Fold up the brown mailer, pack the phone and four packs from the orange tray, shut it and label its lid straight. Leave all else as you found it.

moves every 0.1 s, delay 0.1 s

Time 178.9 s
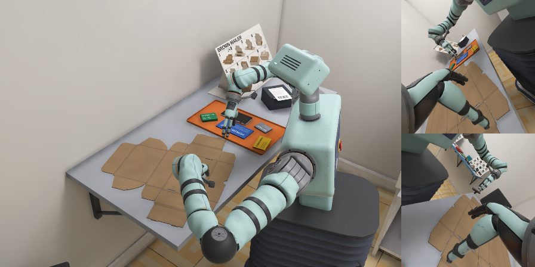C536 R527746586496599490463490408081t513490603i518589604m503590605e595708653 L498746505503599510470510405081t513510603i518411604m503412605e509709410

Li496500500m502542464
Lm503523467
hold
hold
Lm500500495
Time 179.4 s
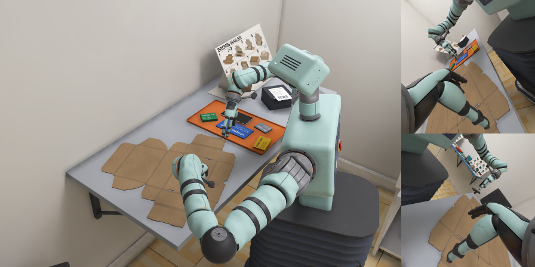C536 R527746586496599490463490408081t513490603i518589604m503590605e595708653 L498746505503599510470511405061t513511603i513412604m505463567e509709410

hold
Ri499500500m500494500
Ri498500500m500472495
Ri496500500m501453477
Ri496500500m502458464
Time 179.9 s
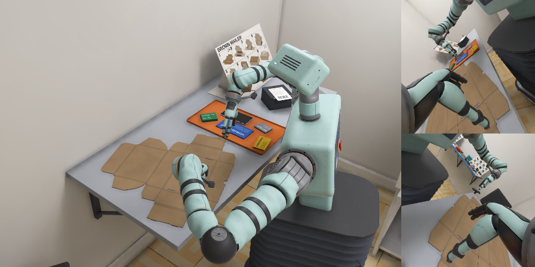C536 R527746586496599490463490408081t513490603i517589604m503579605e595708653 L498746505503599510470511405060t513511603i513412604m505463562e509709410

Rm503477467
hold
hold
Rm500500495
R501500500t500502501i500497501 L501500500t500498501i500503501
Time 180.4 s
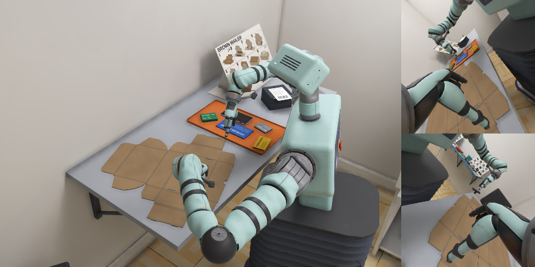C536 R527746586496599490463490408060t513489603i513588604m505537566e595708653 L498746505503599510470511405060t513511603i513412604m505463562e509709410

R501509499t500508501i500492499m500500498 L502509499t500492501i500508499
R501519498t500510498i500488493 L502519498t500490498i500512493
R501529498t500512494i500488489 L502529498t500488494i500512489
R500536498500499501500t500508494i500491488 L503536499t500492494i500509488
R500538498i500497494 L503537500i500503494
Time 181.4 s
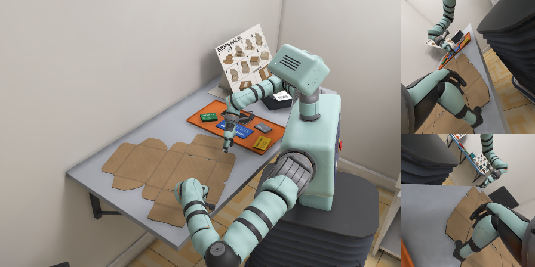C536 R527772584496599490464489407034t513506596i513569592m505537563e596725650 L500772505503599510470511405034t513494596i513431592m505463562e512724411

Rt500503501i500496499m500500499 Lt500497501i500504499
Rt499500500i499500500 Lt499500500i499500500
Rt500501499i500501500 Lt500499499i500499500
hold
Rm500500501 L501498499
Rt500500499 L502497499
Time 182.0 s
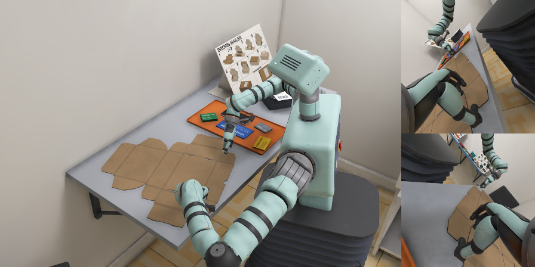C536 R527772584496599490464489407029t513511591i513568591m505537562e596725650 L499772505503599510470511405030t513489591i513432591m505463562e512725411

L502498499500499500500
hold
hold
R501507499 L501507500
R502515499 L501515500
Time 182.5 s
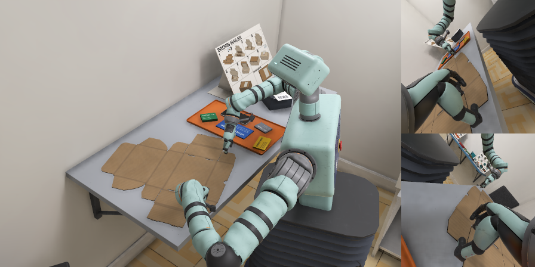C536 R527773584496599490464489407029t513511591i513569591m505537563e596725650 L500773505503599510471510405030t513489591i513432591m505463562e512724410

R501514499 L501514501
R500509499 L501508502
R500504497 L502504503
R500500494 L503500505
R499500493 L503499506t499500500
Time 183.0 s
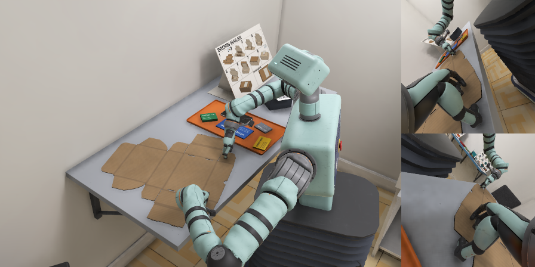C536 R527779583496599490464489407029t513511591i513569591m505537563e596729649 L500779506503599510471510405030t513489591i513432591m505463562e513729412

R498499494 L502499505
R499496496 L501496503500501500500t499500500
R500493497 L501493502
R500489497 L502489502
R500486495500501500500 L503486503t499498499
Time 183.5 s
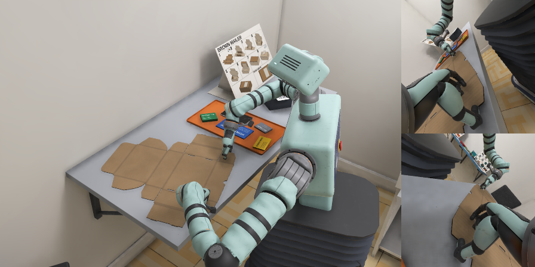C536 R526777582496599490464490407031t513508591i513569591m505537563e594730648 L500777508503599510470510405032t513492592i513432591m505463562e511729413

R499483493 L503483506t499497498
R498481491t499503499 L504481508
R497481487t499504499 L506481512t500495498
R495481483t499505498 L507481517
R493483478t499507498 L509483522t500494498
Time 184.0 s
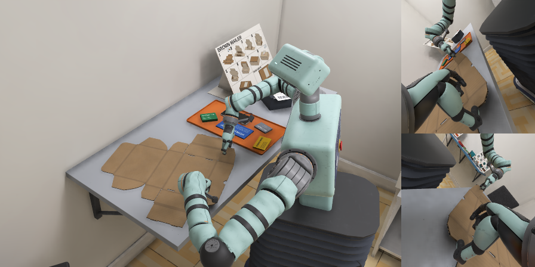C536 R525768578496600491463491408034t513506592i513569591m505537563e590726649 L502767511503600509470509405033t512493591i513432591m505463562e508725414

R491487473t499507498 L510488527t500494498
R490495469t499507498 L511496531
R489504468 L510504531
R488514473t501500500 L506512527t502501500
R489520480t501496501 L504518522t502504501
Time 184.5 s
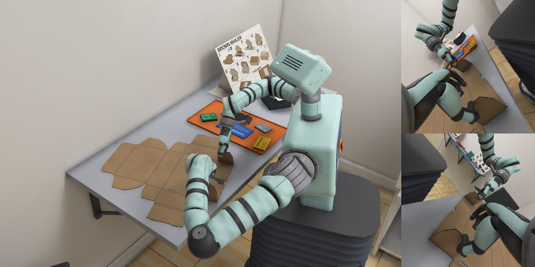C536 R520763563496600492463491407021t512519588i513569591m505537563e575727645 L507762526503600509470509405022t512482588i513432591m505463562e499727427

R493520485t501494501 L504520516t502506501
R499517489t501496501 L506516510t501505501
R502516494t501496501 L505515504
R502514499 L502515500t500503500
R501512500t500498500 L501513499t500502500
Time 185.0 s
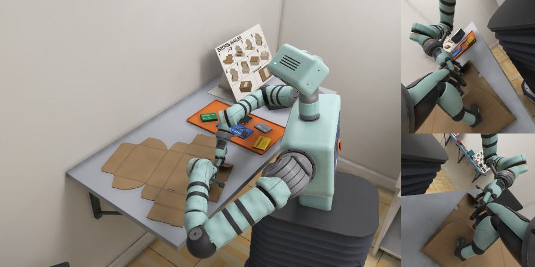C536 R517774557496599490463490407030t513510591i513569591m505537563e571737640 L508773532503599510470510405030t513490591i513432591m505463562e499736434

R500510500 L500510500
R500506500 L500505500
R501502501 L500500499
R501491504 L499489496
R503479510e504488508 L497477490t500501500
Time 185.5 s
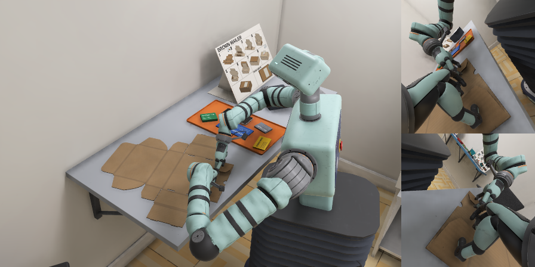C536 R517776558496600491463490407030t513510591i513569591m505537563e573739639 L508776532503599510470510405031t513490591i513432591m505463562e500738434

R507472518 L494471481
R508473525 L491473475e503478478
R496479530t500501500 L479480479500500500500t500499500e503483484
R481486532 L465487487
R470492533 L455491493
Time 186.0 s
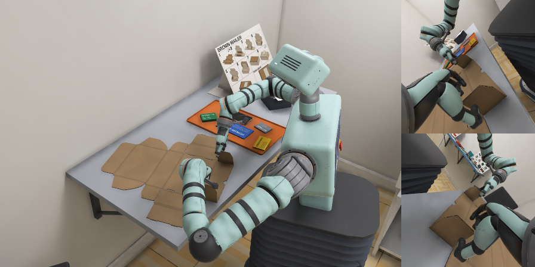C536 R517764571496599491463490408030t513510591i513569591m505537563e578728646 L500764522503599510470510405031t513491591i513432591m505463562e500728425

R465496533 L451495495
R463498531 L452498498
R463500528 L453500501
R462501527 L453502502
R461503527 L453503502
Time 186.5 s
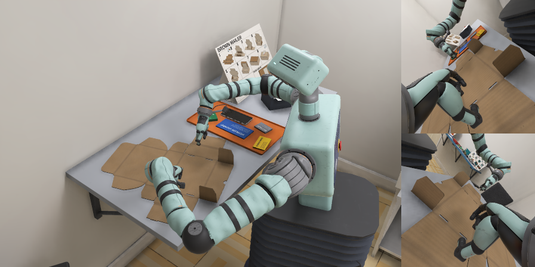C536 R497763588497599490464489408030t513510591i513569591m505537563e572726645 L473763521504599510470511405030t513490591i513432591m505463562e496725430

R463507526 L455508502
R468512524 L461514502
R477517517 L472518501
R487518510 L484518500
R495511504 L494511499
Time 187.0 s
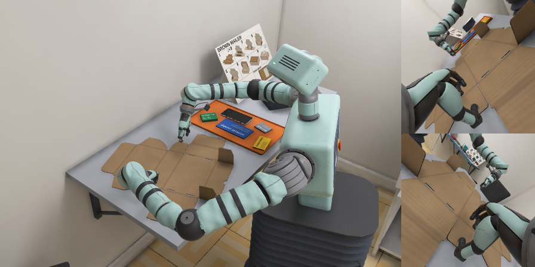C536 R479770601497599489464489408030t513510591i513569591m505537563e560728637 L452770522504599510470511405030t513490591i513432591m505463562e491728443

hold
L501499500
L501499500
R501499500
hold
R501503500 L501503500
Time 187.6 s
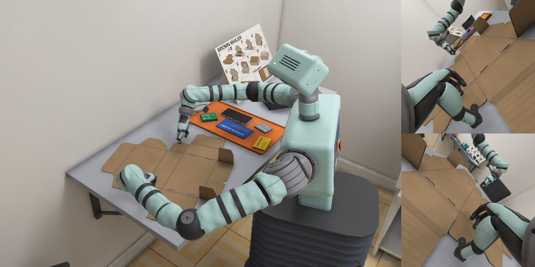C536 R478772601496599490463490408030t513510591i513569591m505537563e559730636 L451772522503599510470510405030t513490591i513432591m505463562e492729445

R502511499 L501511500
R501514499 L501514500
R501511499 L501512500
R501507497 L502507501
R500502495 L503501504
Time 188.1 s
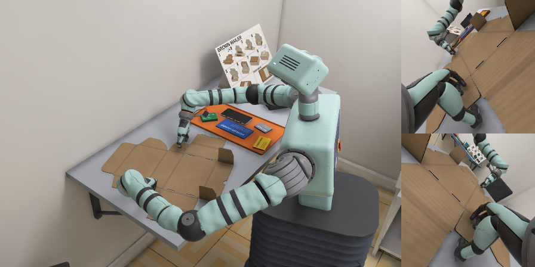C536 R478778601496599490463490408030t513510591i513569591m505537563e559732635 L451778522503599510470510405030t513490591i513432591m505463562e492732446

R499500494 L504500506
R498500494 L503500507
R499498495 L502498505
R500495496 L502495503
R500491497 L502491502t499498499
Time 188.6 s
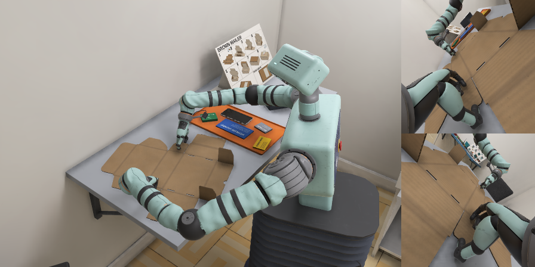C536 R478778599496599491463490408031t513509591i513569591m505537563e557733633 L452778525503600509470510405032t514492591i513432591m505463562e492733448

R500487496 L503487503
R500484494 L504484504
R499481492 L504481507t499497499
R498480488t500504498 L505480510t499496498
R496480483 L506481512
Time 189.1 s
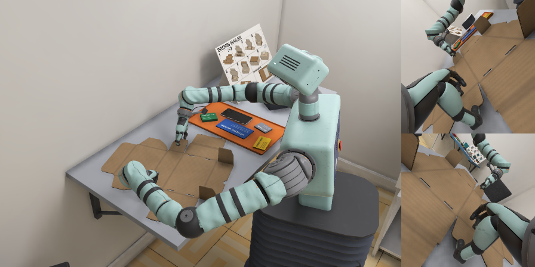C536 R477771597496600491463490408033t513507592i513569591m505537563e557730634 L452771526503600510470510405033t513492591i513432591m505463562e491730447

R493482476t500506497 L507482516t499495498
R491486470 L508485521
R489493465t500506498 L508491525t500496499
R487501463 L508499527t501498499
R487510468 L507507525
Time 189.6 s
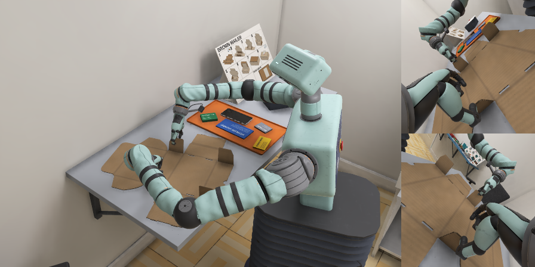C536 R472762581496600492463491407025t511515589i513569591m505537563e548726629 L457761538502600510470510405026t512486589i513432591m505463562e488726454

R488517475t502497500 L505516522t501502500
R490520482t501495501 L503523517t501505501
R493519487t501496501 L502527511t500509502
R498516491t501496500 L503518506t500505501
R503515496t500497500 L504514501
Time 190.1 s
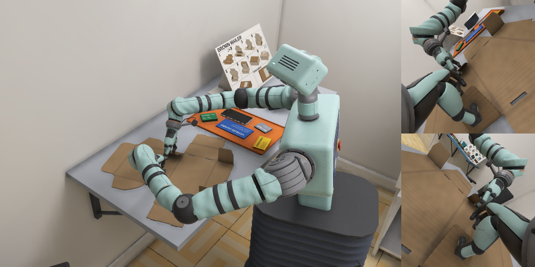C536 R467771572497599490463490407028t513512590i513569591m505537563e544730622 L458770546503599510470510405030t513489590i513432591m505462563e489730460

R503513499t500497500 L503516498t500502500m500502500
R501511499 L501516498m500503499
R500508499 L500509499t500499500
R501505500 L500504499m500500499
R501499503 L499494497
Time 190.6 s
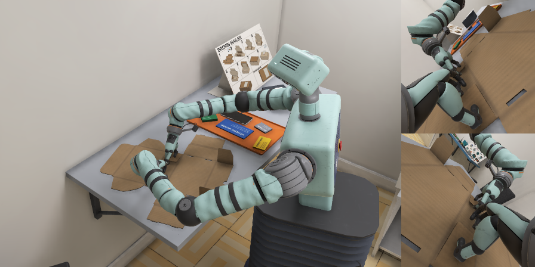C536 R467776571496599491463490408030t513509591i513569591m505537563e544733620 L459777546503599510470510405030t513491591i513432591m505464563e490734462

R502486507t500499500 L498482494
R505475514 L495473486
R510471522 L494471478
R521475521t500501500 L504475471
R536483513e525492527 L520483468e505491463
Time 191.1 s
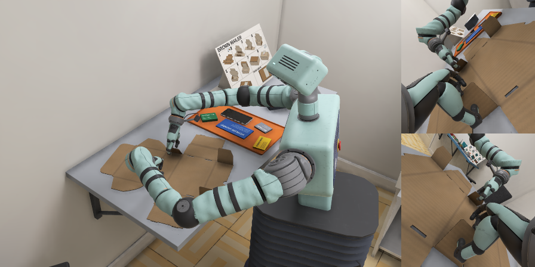C536 R472766580495599491463490408031t513509591i513569591m505537563e549729629 L457765537503599510470510405030t513490591i513432591m505464562e489728452

R543491514 L525491462
R542496525 L518496454
R537500535 L508500449
R533503541 L500503448
R531506543 L498506448
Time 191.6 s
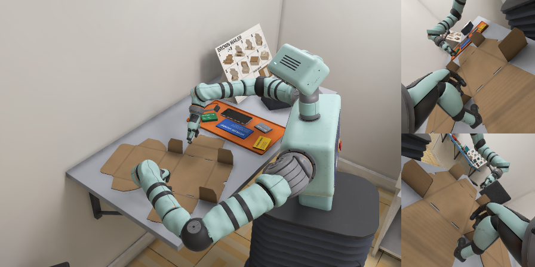C536 R491764593495599491463490408030t513510591i513569591m505537563e566727642 L464763514502599510470510405030t513490591i513432591m505464562e495725432

R530509541 L499510449
R527513533 L501514458
R522517521 L504519470
R514515511 L504516483
R506507504 L502508493
